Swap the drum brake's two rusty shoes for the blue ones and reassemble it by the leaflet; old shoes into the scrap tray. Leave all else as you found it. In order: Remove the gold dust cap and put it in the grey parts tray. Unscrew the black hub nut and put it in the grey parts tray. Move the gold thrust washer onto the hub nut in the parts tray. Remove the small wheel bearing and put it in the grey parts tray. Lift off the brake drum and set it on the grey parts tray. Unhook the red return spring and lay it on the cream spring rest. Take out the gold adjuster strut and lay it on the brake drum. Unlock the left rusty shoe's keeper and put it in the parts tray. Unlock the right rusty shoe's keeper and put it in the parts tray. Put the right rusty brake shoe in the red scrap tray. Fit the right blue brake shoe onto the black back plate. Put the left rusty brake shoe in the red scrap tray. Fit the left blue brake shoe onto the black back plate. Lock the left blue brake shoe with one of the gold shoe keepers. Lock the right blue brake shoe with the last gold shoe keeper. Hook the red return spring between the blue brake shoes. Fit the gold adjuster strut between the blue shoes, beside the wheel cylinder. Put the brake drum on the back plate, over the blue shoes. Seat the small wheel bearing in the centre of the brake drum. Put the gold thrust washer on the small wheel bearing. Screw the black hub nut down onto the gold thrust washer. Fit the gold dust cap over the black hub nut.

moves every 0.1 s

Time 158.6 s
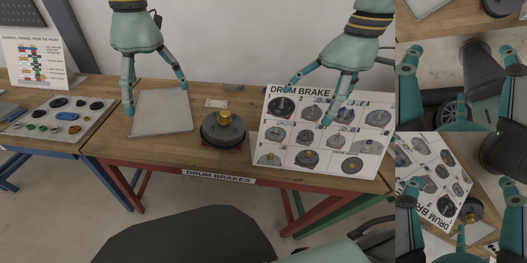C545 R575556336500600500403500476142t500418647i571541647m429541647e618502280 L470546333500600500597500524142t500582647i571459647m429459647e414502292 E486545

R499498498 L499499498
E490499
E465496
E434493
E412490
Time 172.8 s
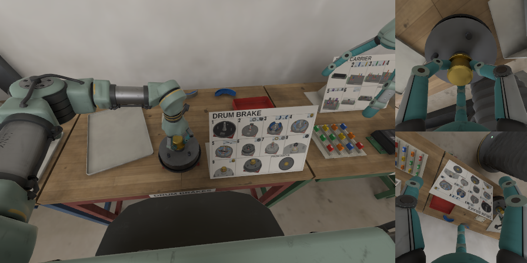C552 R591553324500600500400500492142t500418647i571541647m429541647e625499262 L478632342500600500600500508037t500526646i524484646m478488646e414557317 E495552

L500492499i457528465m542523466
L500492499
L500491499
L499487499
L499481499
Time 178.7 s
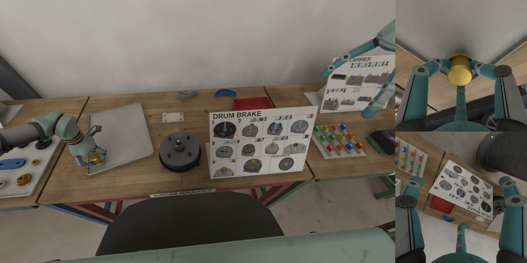C552 R591554325500600500400500492142t500418647i571541647m429541647e625500262 L383659337500600499600500509037t500526646i525485646m479487646e366565278 E495552

L500502499
L500502499
L500502500501500500500
L500503500
hold
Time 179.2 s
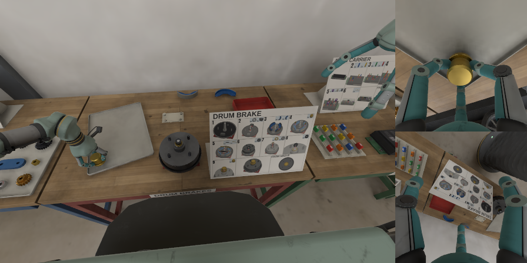C552 R591554325500600500400500492142t500418647i571541647m429541647e625500262 L383660337500600500600500509037t500526646i525485646m479487646e367566278 E495552

L501502499
L501502499
L501503499
L501503499t501463478m539523468
L500498499
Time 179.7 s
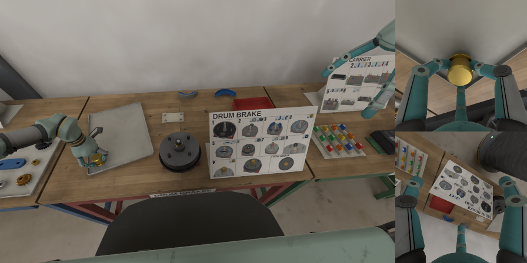C552 R591554325500600500400500492142t500418647i571541647m429541647e625500262 L383661338500600500600500509037t500526646i525485646m479487646e367567278 E495552

hold
hold
L500499499
hold
hold
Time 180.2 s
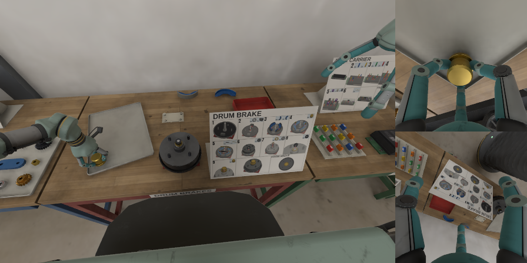C552 R591554325500600500400500492142t500418647i571541647m429541647e625500262 L383661337500600500600500509037t500526646i525485646m479487646e367566278 E495552

Lt501480491i475517486m522513487
Lt500501500i499500500m501500500
Lt500501500i501499500m499499500
Lt500502500i502499500m498499500
Lt500503500i502499500m498499500
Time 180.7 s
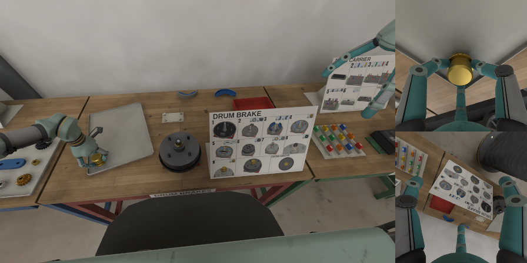C552 R591554325500600500400500492142t500418647i571541647m429541647e625500262 L383661337500600500600500509043t500529646i528483647m476486646e367566278 E495552

Lt500507500i506497500m492496500
Lt500512500i510495500m488493500
Lt500509500i506497500m490495500
hold
hold
hold
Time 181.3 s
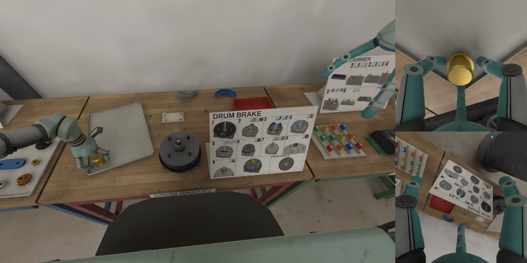C552 R591554325500600500400500492142t500418647i571541647m429541647e625500262 L383661337500600500600500509065t500541647i535480647m465480646e367566278 E495552

hold
L500489499
L500477498
L502462499
L505452499
L514449500
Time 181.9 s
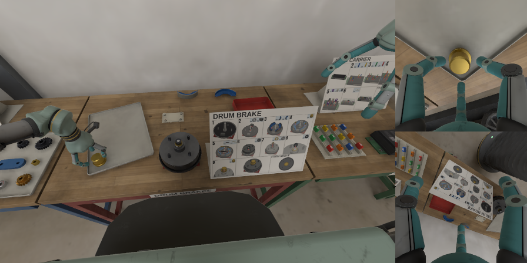C552 R591554325500600500400500492142t500418647i571541647m429541647e625500262 L384651337500600500600500509065t500541647i535480647m465480646e365561276 E495552

L523451499
L535459500
L543467501
L548475501
L551480499
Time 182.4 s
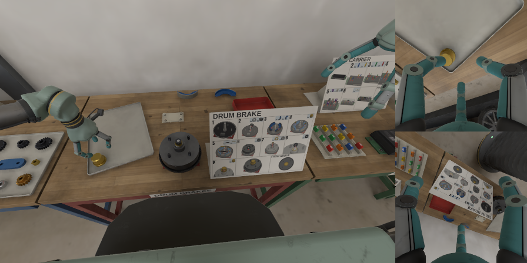C552 R591554325500600500400500492142t500418647i571541647m429541647e625500263 L399634338500600500600500509065t500541647i535480647m465480646e366553279 E495552

L551482499
L552482500500501500500
L552481501
L553481502
L554483503
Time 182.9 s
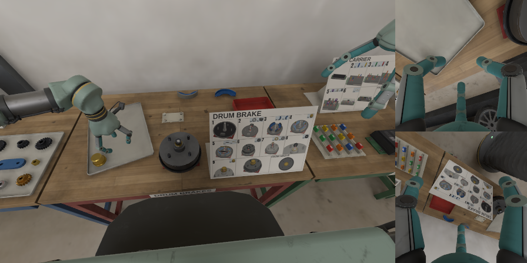C552 R591554325500600500400500492142t500418647i571541647m429541647e625500262 L421626338500600500600500508065t500541647i535480647m465480646e373551290 E495552

L555485502
L555488501
L554490500
L553493501
L553495502
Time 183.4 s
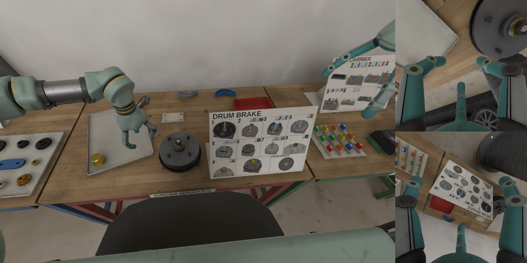C552 R591554325500600500400500492142t500418647i571541647m429541647e625500262 L446621339500600500600500508065t500541647i535480647m465480646e387549303 E495552

L553498503
L553499503
L552500503
L550499503
L542499502
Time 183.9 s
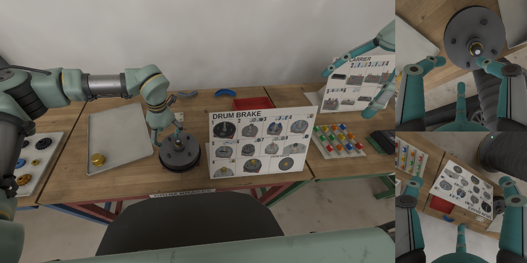C552 R591554324500600500400500492142t500418647i571541647m429541647e625500262 L469621341499600500600501508065t500541647i535480647m465480646e405550314 E495552

L531499501
L517499500
hold
hold
hold
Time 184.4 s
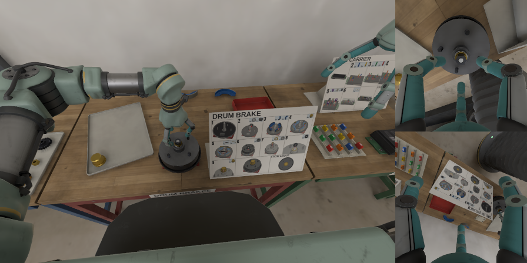C552 R591554324500600500400500492142t500418647i571541647m429541647e625500262 L477621342500600500600500508065t500541647i535480647m465480646e412551317 E495552

hold
hold
hold
hold
L498499499
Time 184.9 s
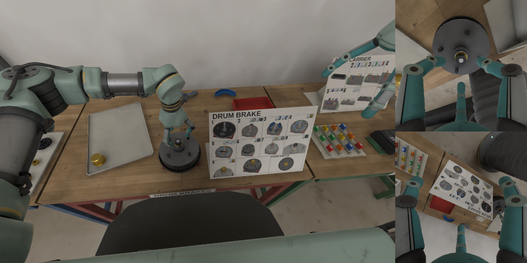C552 R591554324500600500400500492142t500418647i571541647m429541647e625500262 L477621342500600500600500508065t500541647i535480647m465480646e412551317 E495552

hold
hold
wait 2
Lt500502501i502499501m498499501
Lt500512503i511494503m490494503
Lt500525503i523487503m477486503
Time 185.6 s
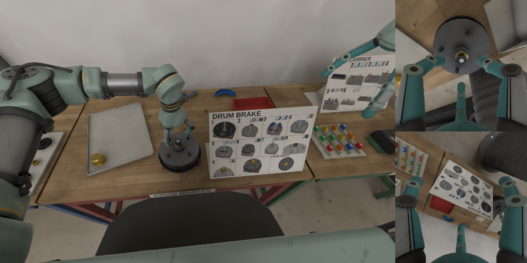C552 R591554324500600500400500492142t500418647i571541647m429541647e625500262 L477621342500600500600500508073t500545648i538478648m462478648e412551317 E495552

Lt500531501i530483500m470482500
Lt500526498i525485497m475485497
Lt500517496
hold
Lt500504499i502499499
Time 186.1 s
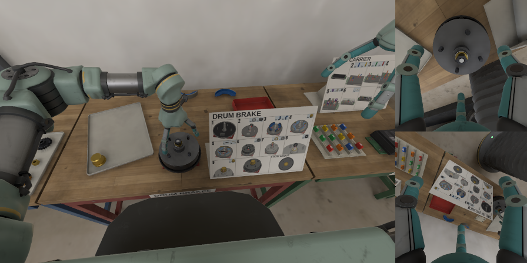C552 R591554324500600500400500492142t500418647i571541647m429541647e625500262 L477621342500600500600500508142t500581647i570459647m430459647e412551317 E495552

hold
Lt500497501i498501500m502501500
L499503498t500487500i491506500m509506500
L500509498i490506500m510506500
L501514499t500491499i491505499m509506499
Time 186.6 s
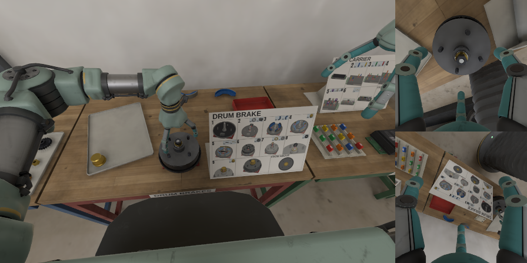C552 R591554324500600500400500492142t500418647i571541647m429541647e625500262 L477622342500600500600500508128t500571647i563464647m438464647e412552317 E495552

L501516499t500494499i492505499m509505499
L501516499500500499500t500495500i491505500m510506500
L501516499t500495500i490506500m511506500
L500513499t500494500i490506500m511506500
L499511499t500492500i490506500m511506500
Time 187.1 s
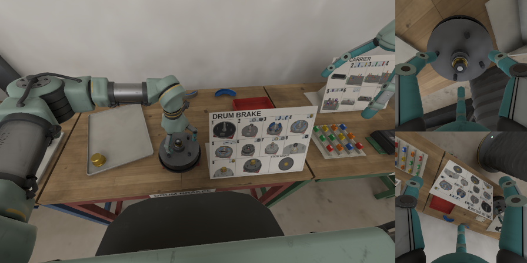C552 R591554324500600500400500492142t500418647i571541647m429541647e625500262 L478630342501600500600500508100t500562647i549472647m453473646e413557317 E495552

L499508499t500492500i490506500m511506500
L499507498t500492500i490506500m511506500
L499505498t500492500i490506500m510506500
Lt500491500i489506500m510506500
Lt500489500i489506500m510506500
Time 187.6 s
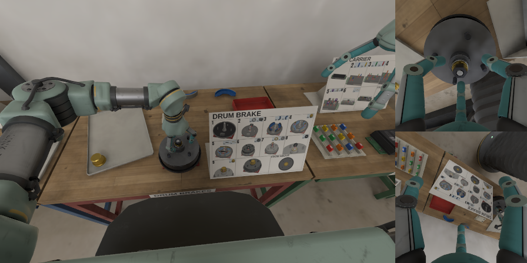C552 R591554324500600500400500492142t500418647i571541647m429541647e625500262 L478633342501600500600499508068t500549647i534481647m468481647e413559317 E495552

Lt500488500i494503500m504503500
Lt500488500i495503500m504502500
Lt500488500i497502500
Lt500494498i489506497m510506497
Lt500498500i499501500m501501500
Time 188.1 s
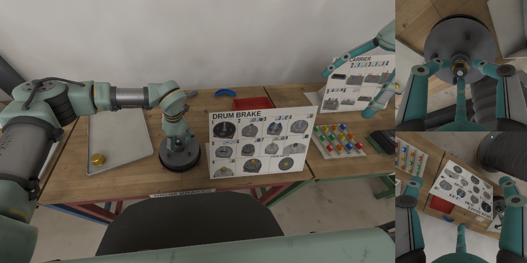C552 R591554324500600500400500492142t500418647i571541647m429541647e625500262 L478633342501600500600499508042t500532646i524486646m476486646e413559317 E495552

Lt500493498i492504497m507504497
Lt500500501i501500501m499499501
Lt500497501i498501501m502501501
Lt500498501i503498502
Lt500496501m503502501
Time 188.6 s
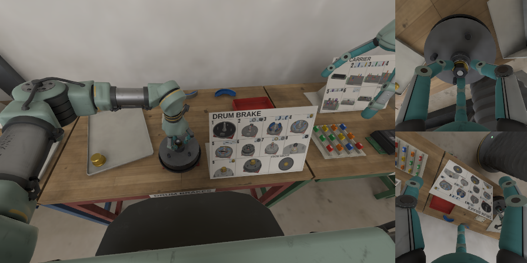C552 R591554324500600500400500492142t500418647i571541647m429541647e625500262 L478633342501600500600499508035t500528647i521488647m480488646e413559317 E495552

Lt500495500i502499500m504502500
Lt500495500m504502500
Lt500494500m504503500
Lt500495500m502501500
Lt500494500m499500500
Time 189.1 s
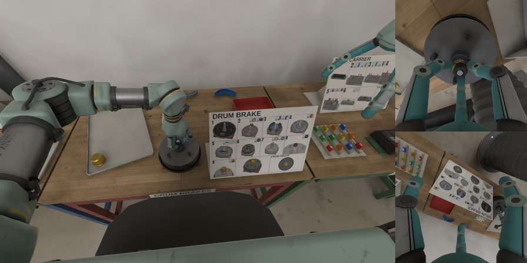C552 R591554324500600500400500492142t500418647i571541647m429541647e625500262 L478633342501600500600499508028t500521647i523487647m483490647e413559317 E495552

Lt500497498i497502499m504502498
Lt500495497i492504497m508505496
L499499499t500497498i495503498m506504497
Lt500497499i496502499m506504498
Lt500497499i496502499m506504498
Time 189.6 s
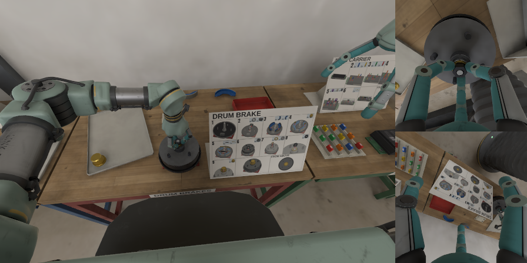C552 R591554324500600500400500492142t500418647i571541647m429541647e625500262 L478633342501600500600499508022t500518646i519489645m485492646e413559317 E495552

Li496502499m506503498
hold
Lt500495498i495503498m507504497
L499499499i494504498m508504497
Lt500494498i493504497m509505496
Lt500493497i492505497m510505495
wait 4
L499499498
hold
Lt500494498i493504497m509504496
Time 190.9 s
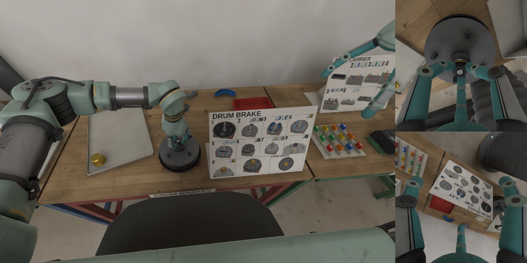C552 R591554324500600500400500492142t500418647i571541647m429541647e625500262 L478633342500600500600500508019t500516646i518490645m486493646e413559317 E495552

Lt500496498i495502498m507503497
hold
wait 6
L499499499500498500500
L499499499500492500500
L499499499500486500500
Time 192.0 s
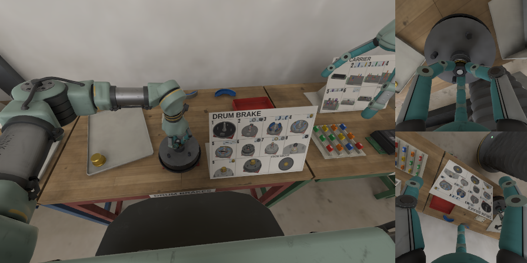C552 R591554324500600500400500492142t500418647i571541647m429541647e625500262 L478633342500600500599500513019t500517646i519490645m487492646e413559317 E495552

L499499499500482500500
L499499499500481500500
L499499499500481500500
L499499499500481500500
L499499499500481500500t500495498i492501497m506506496
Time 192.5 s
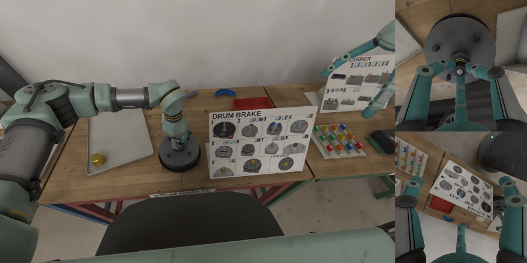C552 R591554324500600500400500492142t500418647i571541647m429541647e625500262 L478633342500600500591500540019t500516645i520492645m488491646e413561317 E495552

L498499499500480500500t500494498i490501497m507507496
L499499498500481500500t500493497i488501496m508508495
L499499498500481500500i488500496m507508495
L498499498500481500500i487498496
L498499499500504500500
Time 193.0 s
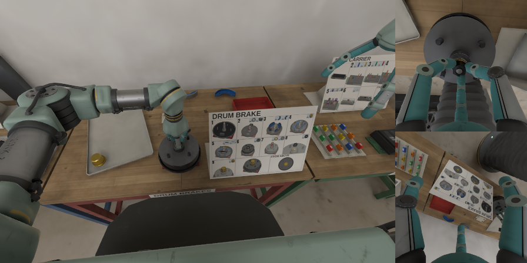C552 R591554324500600500400500492142t500418647i571541647m429541647e624500262 L478632342500600500577500564019t500516646i522493646m488493645e413563316 E495552

Li485496495
hold
L498499498
hold
L499499499t500496499i492501498m506503498
Lt500499500i498500500m501500500
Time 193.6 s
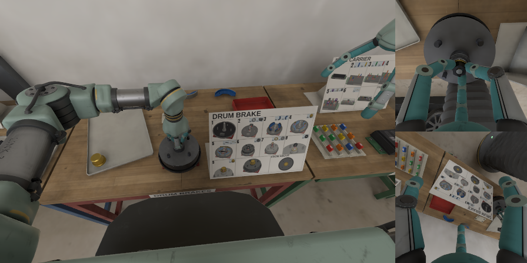C552 R591554324500600500400500492142t500418647i571541647m429541647e624500262 L478632342500600499583500555019t500516646i521492646m486494646e413562316 E495552

Lt500501500i501499500m499499500
Lt500503500i502498500m497499500
Lt500504500i503498500m496498500
Li502498500
hold
Lt500502500i499499500m497497500
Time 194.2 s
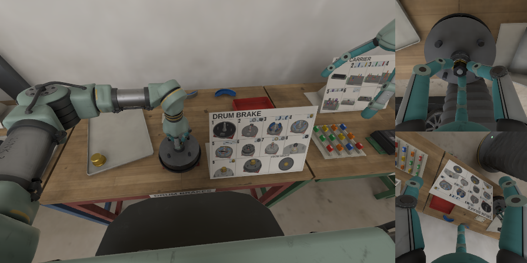C552 R591554324500600500400500492142t500418647i571541647m429541647e625500262 L478633342500600500583500555028t500521646i524490646m482492646e414562317 E495552

Lt500503500i497500500m497496500
Li497499500
Lm498498501
hold
Li499499500
Li498500501
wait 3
L499499498500505500500
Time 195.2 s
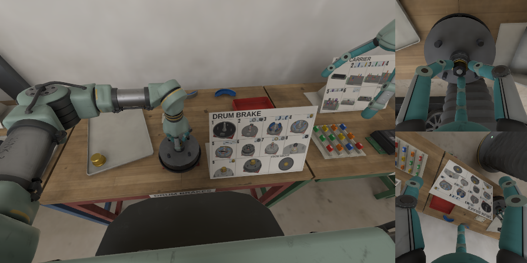C552 R591554324500600500400500492142t500418647i571541647m429541647e625500262 L479632342500600500583500555032t500524646i521488647m479488647e414562317 E495552

L499499498500517500500i498500499
L499499498500528500500
L498498498500535500500
L498498498500537500500i499501499
L498498499500538500500
